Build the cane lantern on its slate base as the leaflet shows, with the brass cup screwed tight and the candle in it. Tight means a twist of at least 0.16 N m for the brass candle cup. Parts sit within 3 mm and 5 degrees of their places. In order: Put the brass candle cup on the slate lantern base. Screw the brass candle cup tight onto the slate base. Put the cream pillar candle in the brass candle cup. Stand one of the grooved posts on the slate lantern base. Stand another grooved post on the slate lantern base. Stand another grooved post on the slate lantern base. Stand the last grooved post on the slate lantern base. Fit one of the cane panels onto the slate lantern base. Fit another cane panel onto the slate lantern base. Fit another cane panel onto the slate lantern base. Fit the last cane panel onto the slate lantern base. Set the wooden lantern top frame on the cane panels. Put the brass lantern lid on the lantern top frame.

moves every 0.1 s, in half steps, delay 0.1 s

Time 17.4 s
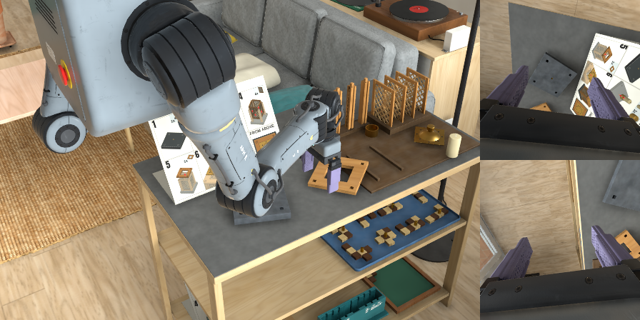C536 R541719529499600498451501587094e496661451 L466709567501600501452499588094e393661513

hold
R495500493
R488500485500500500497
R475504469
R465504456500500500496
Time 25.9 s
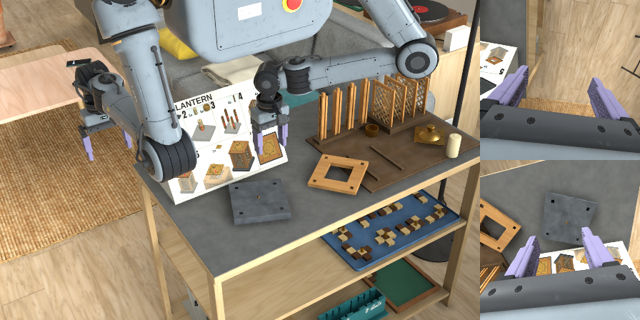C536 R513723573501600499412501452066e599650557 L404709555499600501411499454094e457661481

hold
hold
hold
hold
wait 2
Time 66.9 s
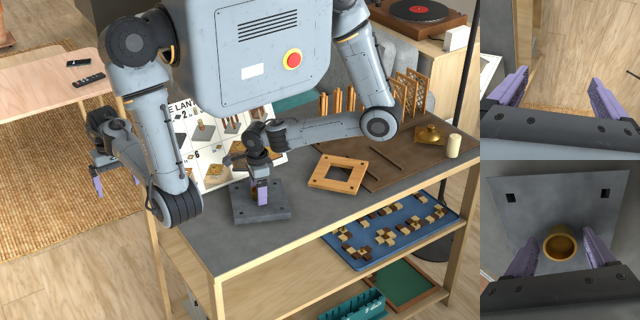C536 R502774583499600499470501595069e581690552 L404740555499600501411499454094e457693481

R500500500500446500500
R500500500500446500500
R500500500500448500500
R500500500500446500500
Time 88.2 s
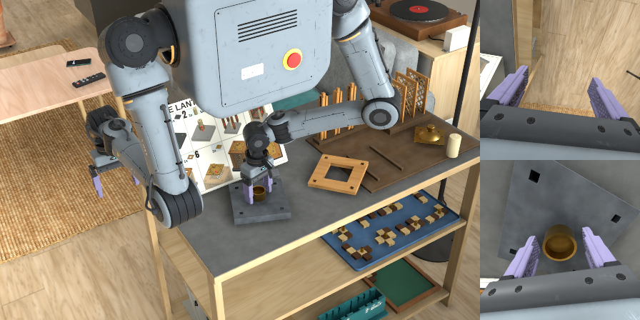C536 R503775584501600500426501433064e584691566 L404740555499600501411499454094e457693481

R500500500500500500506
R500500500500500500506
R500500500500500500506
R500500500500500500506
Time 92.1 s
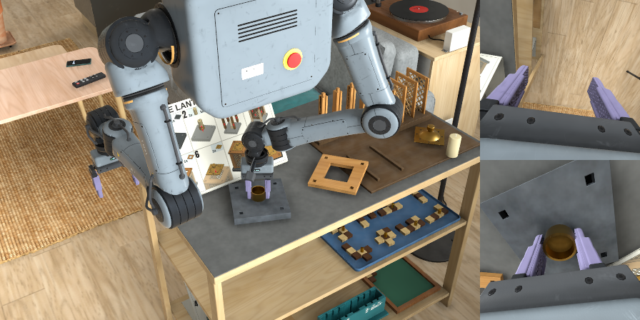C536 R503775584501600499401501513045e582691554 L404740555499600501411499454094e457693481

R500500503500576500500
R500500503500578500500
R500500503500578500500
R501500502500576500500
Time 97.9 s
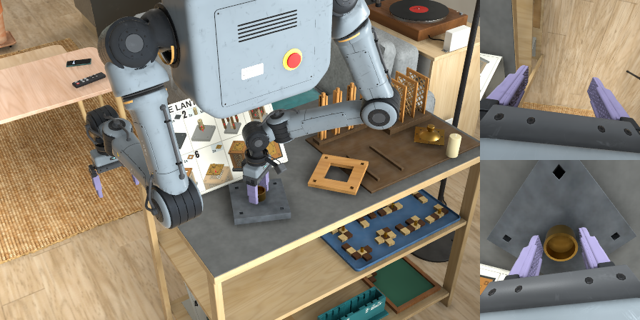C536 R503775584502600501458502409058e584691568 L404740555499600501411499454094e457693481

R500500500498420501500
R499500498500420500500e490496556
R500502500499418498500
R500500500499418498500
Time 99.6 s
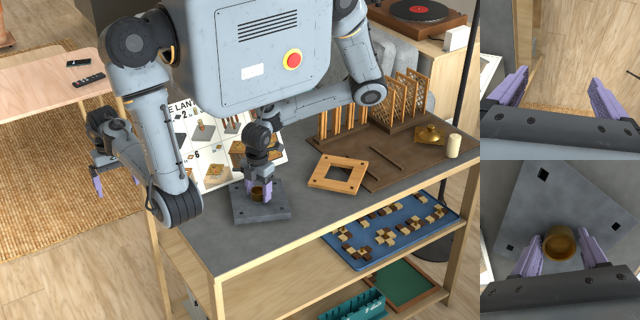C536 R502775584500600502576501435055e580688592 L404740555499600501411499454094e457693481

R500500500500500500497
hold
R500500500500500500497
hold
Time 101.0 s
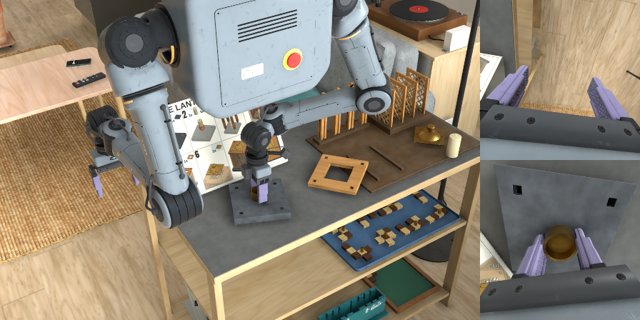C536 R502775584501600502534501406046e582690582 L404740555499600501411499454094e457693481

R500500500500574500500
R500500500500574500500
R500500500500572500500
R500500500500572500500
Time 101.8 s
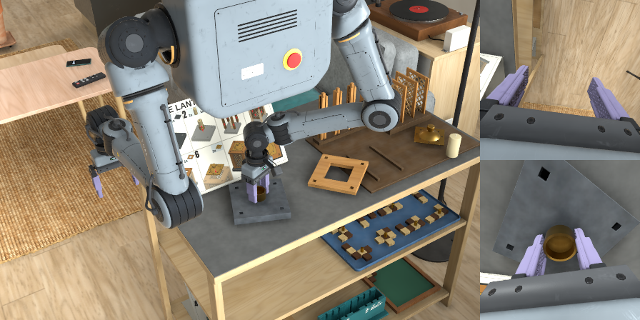C536 R503775584502600500430501429046e584691562 L404740555499600501411499454094e457693481

R500500500500572500500
R500500500500572500500
R500500500500572500500e492500476
R500500500500570500500
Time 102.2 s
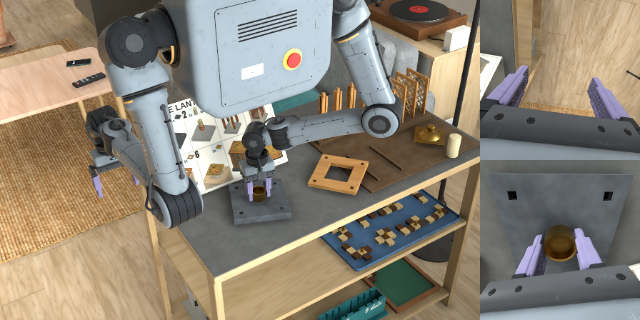C536 R503775584502600499403501477046e583691555 L404740555499600501411499454094e457693481

R500500500500570500500
R500500500500566500500
R500500500500542500500
hold
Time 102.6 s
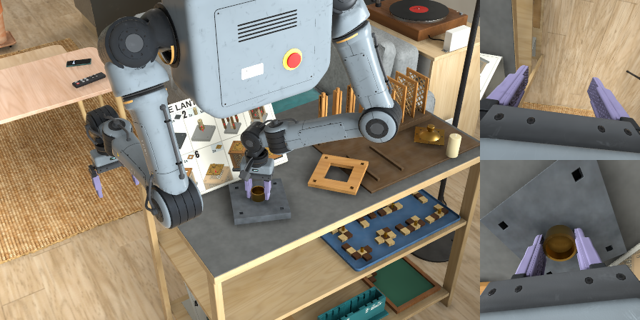C536 R503775583501600498405501530046e580691550 L404740555499600501411499454094e457693481

hold
R500500500500498500513
hold
hold
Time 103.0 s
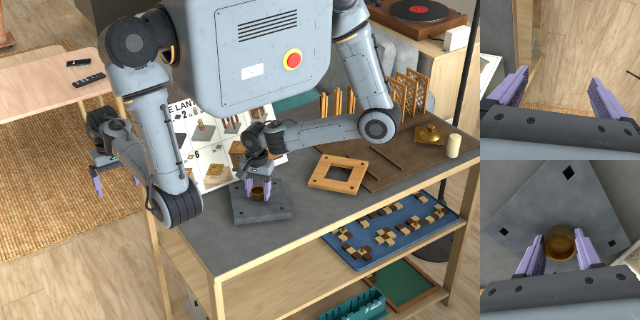C536 R503775583501600498407501536046e580691549 L404740555499600501411499454094e457693481

hold
R500500500500494500500
R500500500500462500500
R500500500500428500500
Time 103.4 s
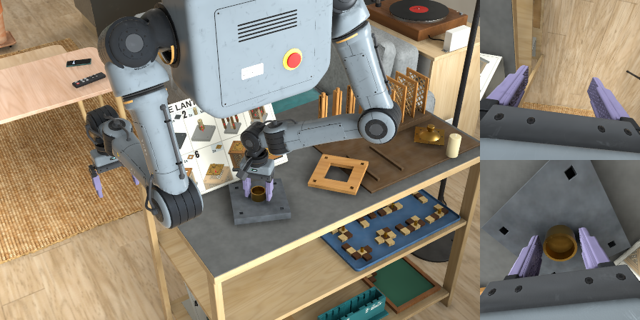C536 R503775583501600498405501530059e580691549 L404740555499600501411499454094e457693481

R501500502500414500500
R500500500498412501500
R500500500497414500500
R500500500499414498500e507502542
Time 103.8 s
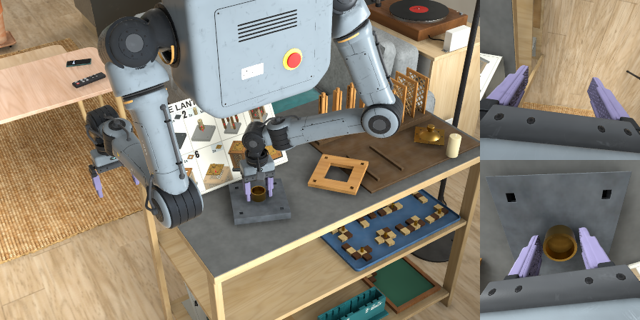C536 R503775584502600499409501458059e583691557 L404740555499600501411499454094e457693481

R500500500500412500500
R501500502500412500500
R499500498498412501500
R499500498498414501500
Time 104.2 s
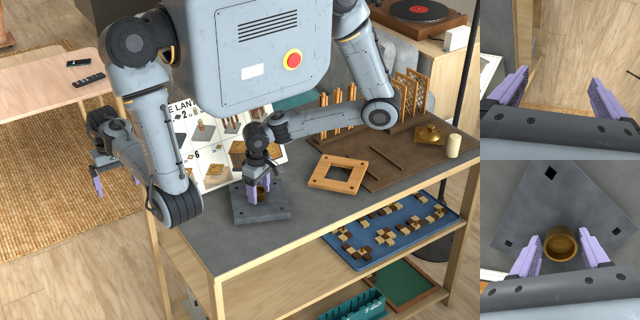C536 R503775584502600501449502414059e584691566 L404740555499600501411499454094e457693481

R500500500499414498500
R501500502499412498500
R500502500498412501500
R500502500498414501500
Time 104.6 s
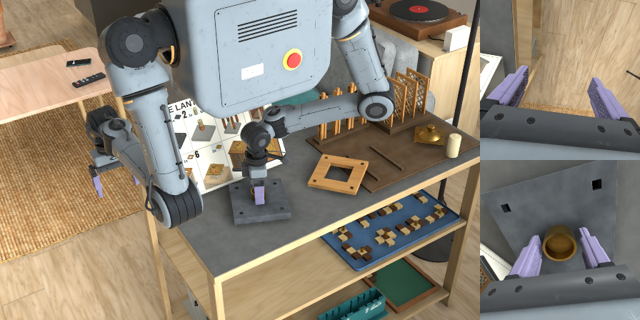C536 R502775584501600501515501401059e583691576 L404740555498600501411499454094e457693481

R500500500500414500500
R499500498500414500500
R500500500499412498500
R500500500499418498500
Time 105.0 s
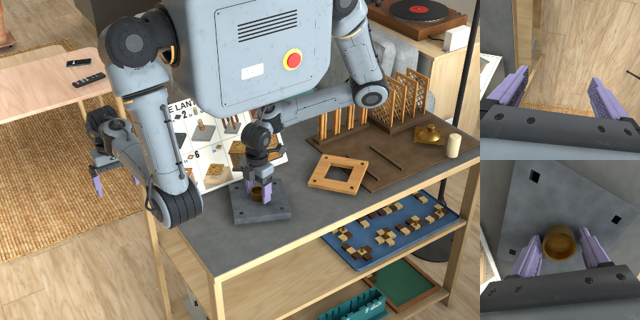C536 R502775584500600502573501432059e581689590 L404740555499600501411499454094e457693481

R500500500500452500500
R500500500500484500500
hold
R500500500498502501497
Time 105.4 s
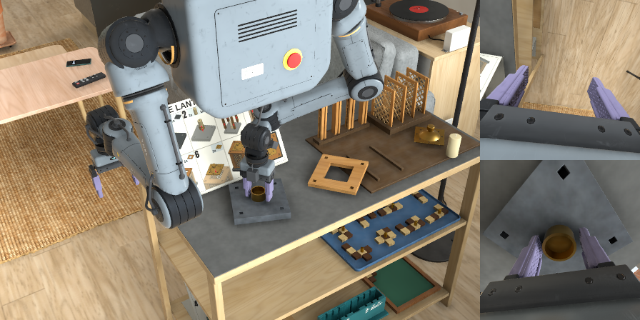C536 R502775584500600502591501458059e578687597 L404740555499600501411499454094e457693481

hold
hold
R499500498500500500497
hold
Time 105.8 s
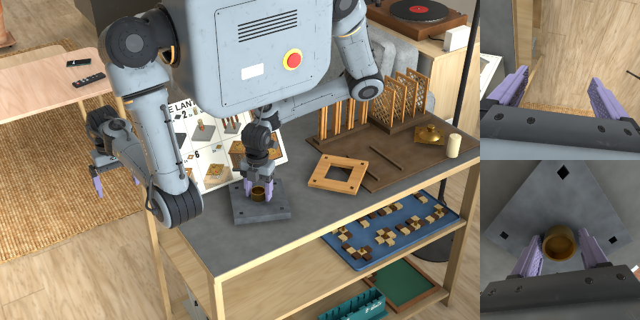C536 R502775584500600501591501458053e578687597 L404740555499600501411499454094e457693481

R500500500500500500497
hold
R501500502500500500497
hold
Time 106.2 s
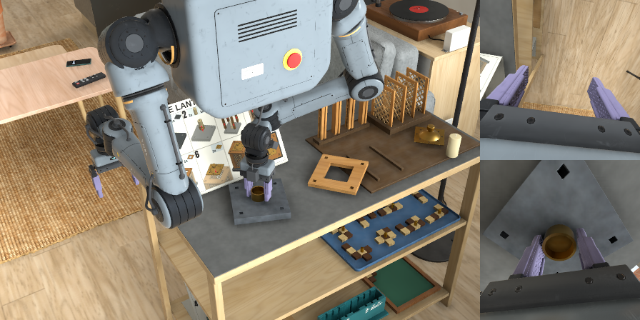C536 R502775584500600501591501458047e578687597 L404740555499600501411499454094e457693481

R500500500502500499497
hold
R502500499500500500497
hold
hold
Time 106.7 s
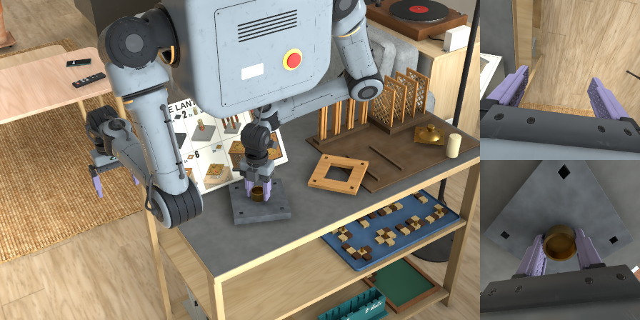C536 R502775584500600502591501458045e578687597 L404740555499600501411499454094e457693481

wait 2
R502500499500532500500
R502500499500562500500
R500500500500572500500
R500500500500572500500
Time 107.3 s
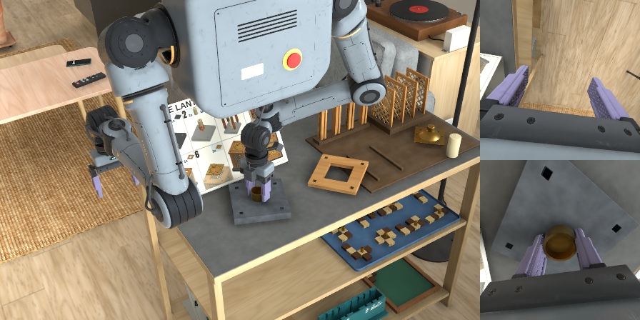C536 R502775584500600502574501433045e580688592 L404740555499600501411499454094e457693481

R500500500500572500500
R500500500500574500500
R500500500500574500500
R500500500500572500500
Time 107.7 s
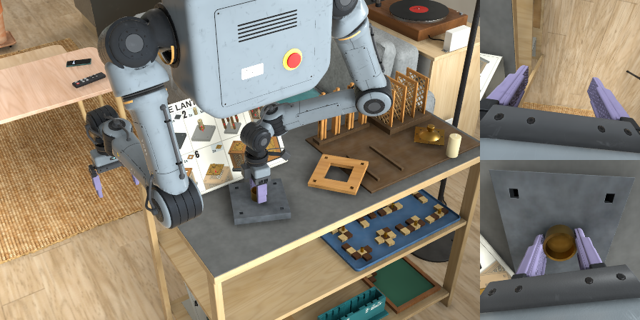C536 R502775584502600501520501402045e583690579 L404740555499600501411499454094e457693481

R500500500500574500500
R500500500500574500500
R500500500500572500500
R500500500500572500500
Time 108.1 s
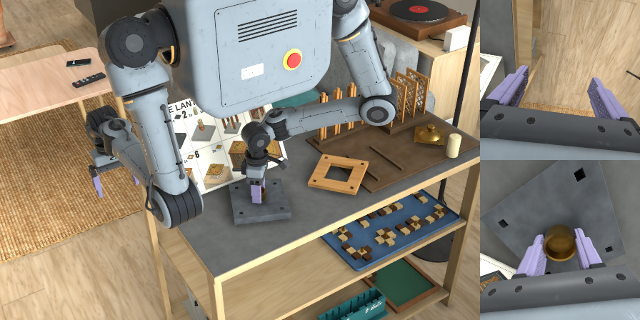C536 R502775584502600500472501404045e584691571 L404740555499600501411499454094e457693481

R500500500500574500500
R500500500500574500500
R500500500500572500500
R500500500500572500500
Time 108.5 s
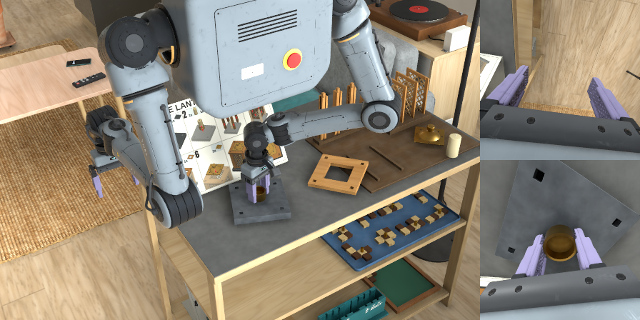C536 R503775584502600499425501434045e584691562 L404740555499600501411499454094e457693481

R500500500500572500500
R500500500500572500500e493500478
R500500500500572500500
R502500499500568500500
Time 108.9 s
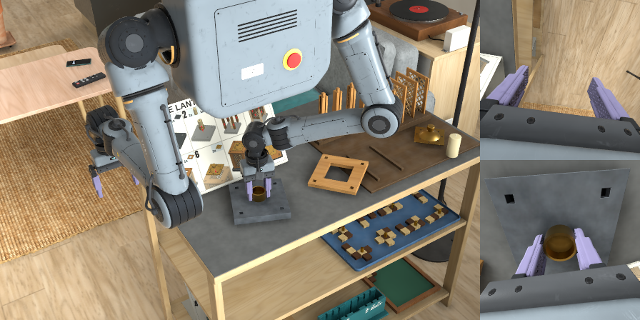C536 R503775584501600499401501483045e583691556 L404740555499600501411499454094e457693481

R502500499500542500500
hold
hold
R502500499499498498513
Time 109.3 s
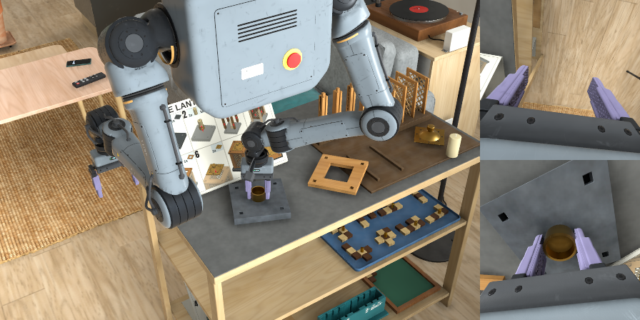C536 R503775583501600499400501509045e582691552 L404740555499600501411499454094e457693481

hold
R502500499500500500500
R500500500
R498500501500492500500
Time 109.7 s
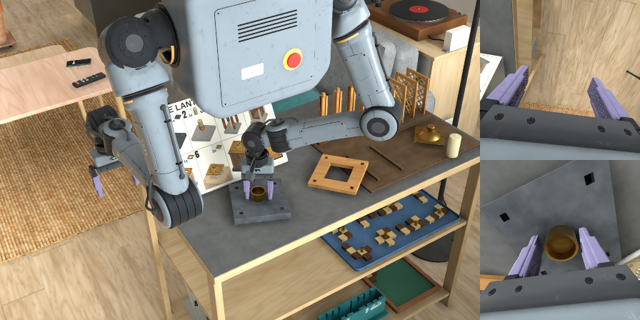C536 R503775583501600498400501509058e582691552 L404740555499600501411499454094e457693481

R498500501500460500500
R500500500500428500500
R501500502500412500500
R498500501500410500500
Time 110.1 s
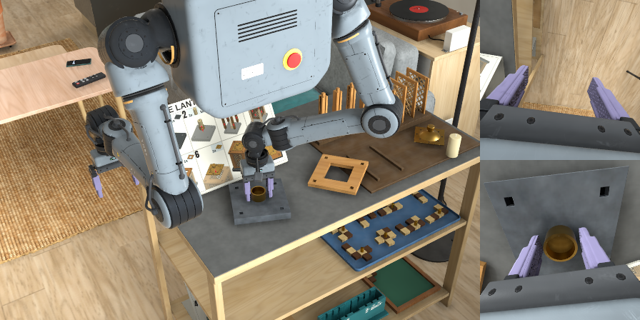C536 R503775584502600499404501472058e583691556 L404740555499600501411499454094e457693481

R497500500500410500500
R500500500498410501500
R500500500497410500500
R500500500499412498500e496500551
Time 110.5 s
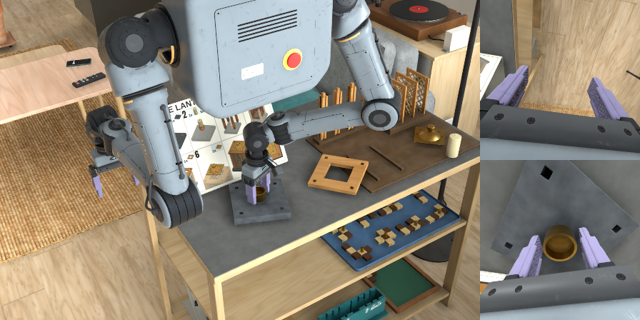C536 R503775584502600500445501416058e584691565 L404740555499600501411499454094e457693481

R498500501500412500500
R501500502500410500500
R500500497497410500500
R499500498497412500500
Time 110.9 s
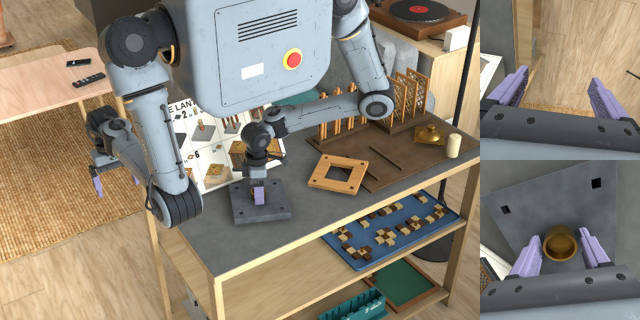C536 R502775584502600502512501401058e583690577 L404740555499600501411499454094e457692481

R500500500500412500500
R501500502500410500500
R500500500498410501500
R500500500500418500500
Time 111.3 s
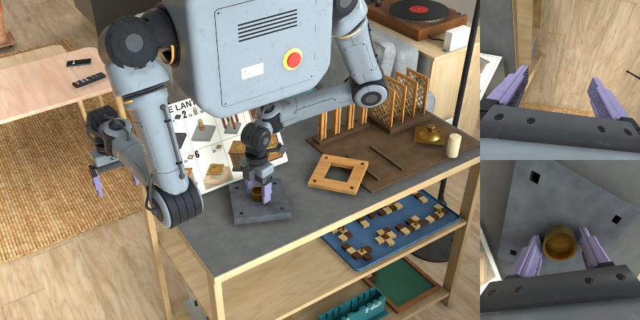C536 R502775584500600502573501432058e580688590 L404740555499600501411499454094e457692481

R500500500499450498500
hold
R500500500500498500500
R502500499500500500497
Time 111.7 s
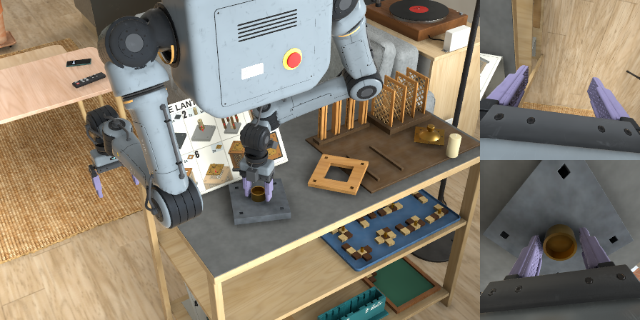C536 R502775584500600501591500458058e578687597 L404740555499600501411499454094e457692481

R500500500
hold
R500500500500502500497
hold
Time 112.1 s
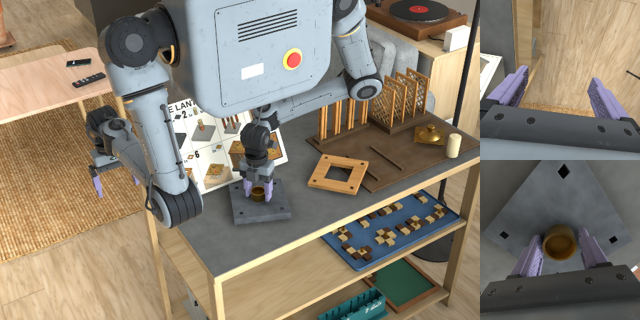C536 R502775584500600501590500457052e578687597 L404740555499600501411499454094e457692481

R500500500500500500497
hold
R500500500500500500497
hold
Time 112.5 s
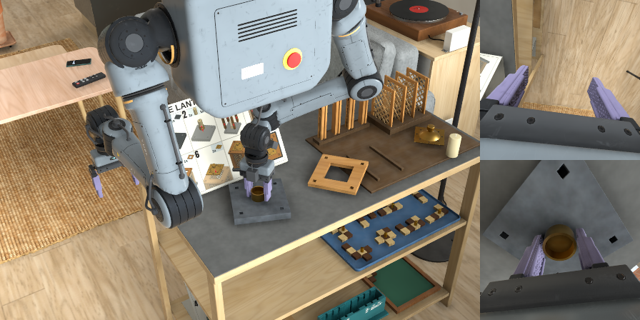C536 R502775584500600501590500457046e578687597 L404740555499600501411499454094e457692481

R500500500500500500497
hold
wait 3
R500500500500530500500
R500500500500562500500
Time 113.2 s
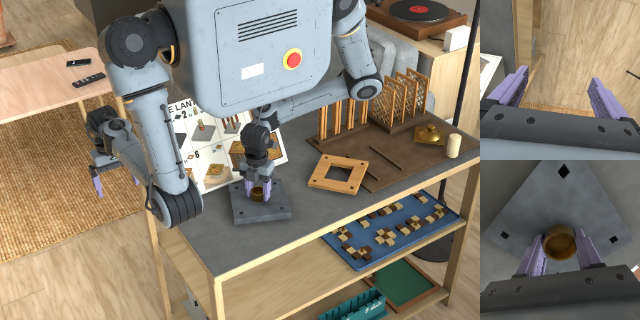C536 R502775584500600501590501457046e578687597 L404740555499600501411499454094e457692481

R502500499500572500500
R502500499500572500500
R502500499502572499500
R502502499502572499500
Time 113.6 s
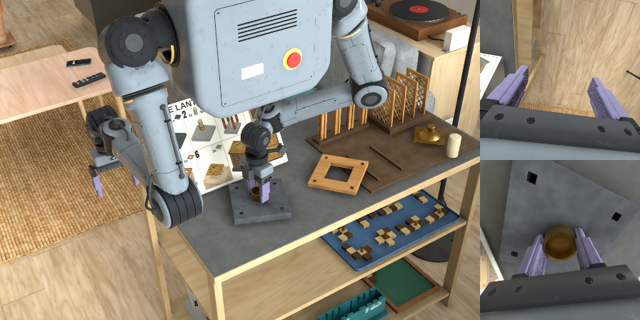C536 R502775584500600501558501419046e581689588 L404740555499600501411499454094e457692481

R502502499500572500500
R502500499500572500500
R502502499500572500500
R502502499500574500500
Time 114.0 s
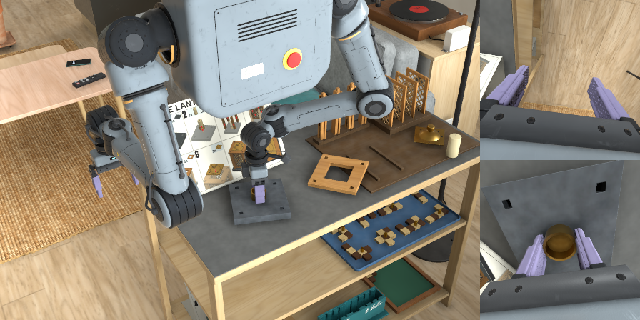C536 R502775584502600501506501400046e583690577 L404740555499600501411499454094e457692481

R502502499500574500500
R502502499500572500500
R502502499500572500500
R502502499500572500500
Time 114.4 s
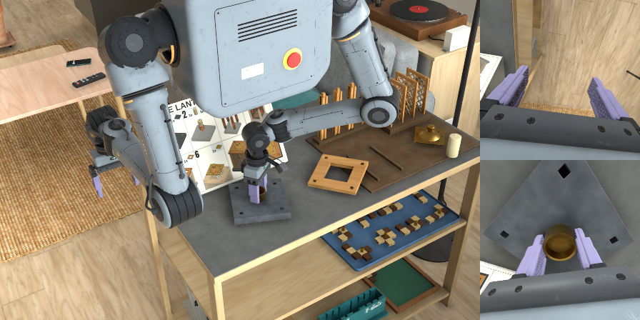C536 R503775584502600500446501416046e584691565 L404740555499600501411499454094e457692481

R502502499500572500500
R502502499500572500500
R502502499500572500500
R502502499499572498500
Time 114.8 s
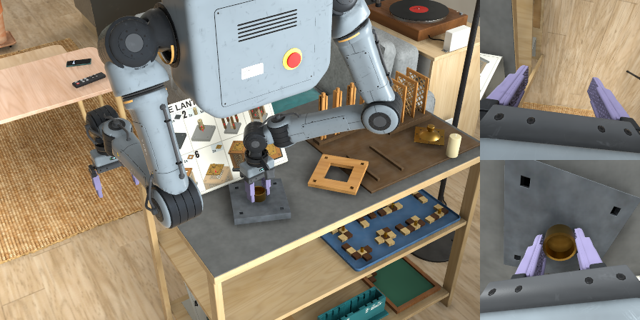C536 R503775584502600500413501451046e584691559 L404740555499600501411499454094e457692481

R502502499499572498500e491502472
R502502499500568500500
R502502499500542500500
R502502499500514500500
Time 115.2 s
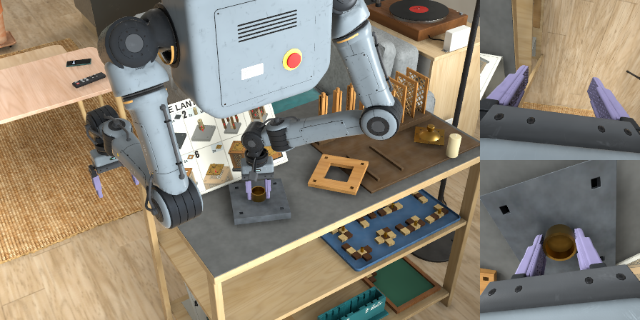C536 R503775584501600498400501503046e582691553 L404740555499600501411499454094e457693481

hold
hold
R500502497500500500512
hold
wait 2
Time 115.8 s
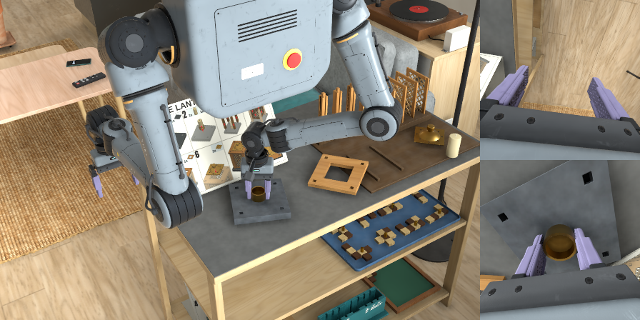C536 R503775584501600499400501510046e581691552 L404740555499600501411499454094e457693481

R498500501500498500500
hold
R498498501500478500500
R500498500500442500500
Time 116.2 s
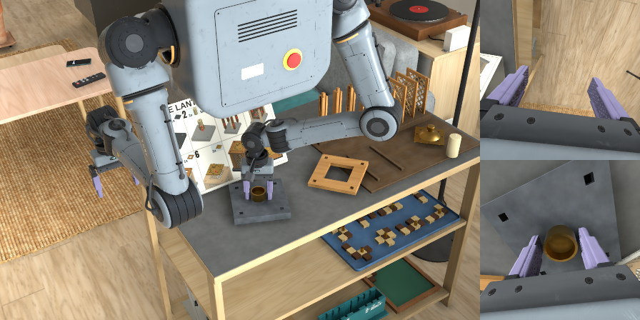C536 R503775583501600498400501509058e581691552 L404740555499600501411499454094e457693481

R501500502500418500500
R500500500500412500500
R499500498500410500500
R500500500498410501500
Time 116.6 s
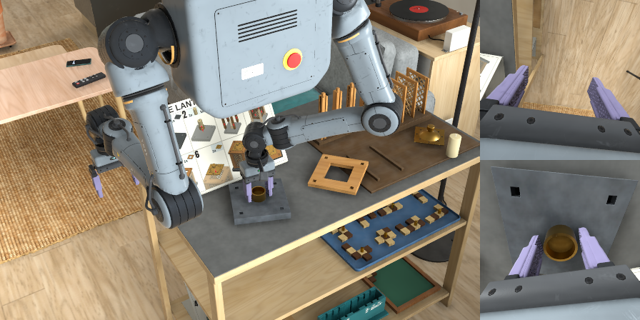C536 R503775584502600500410502455058e583691559 L404740555499600501411499454094e457693481

R501500502497410500500e499500541
R500500500499410498500
R498500501500412500500
R499500498498412501500
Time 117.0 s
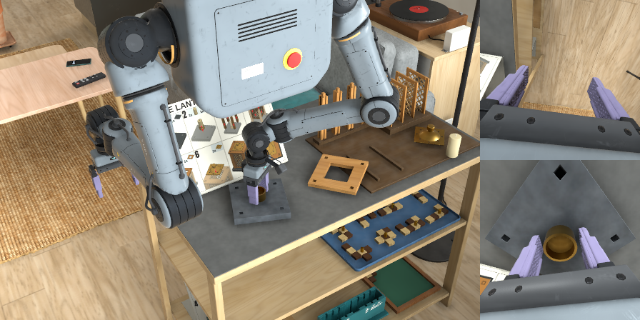C536 R503775584502600501461502408058e584691570 L404740555499600501411499454094e457692481

R500500497497412500500
R500500500499410498500
R498500501500410500500
R501502502500412500500
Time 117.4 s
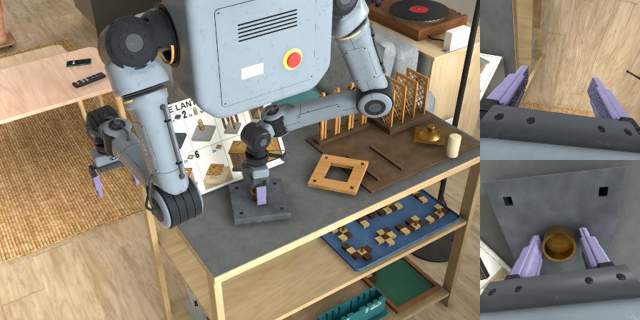C536 R502775584502600501529501404058e582690581 L404740555499600501411499454094e457692481

R500502500498412501500
R500500500498410501500
R500500500499432498500
R500500500499470498500
